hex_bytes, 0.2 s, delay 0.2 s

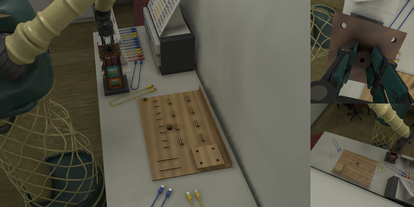R -303 955 1450, -1 100 0, 98 1 18, 27. Base. Camera 2068, -3 70 72, 100 5 0

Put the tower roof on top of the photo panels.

8017FF806800800800FFF800800800
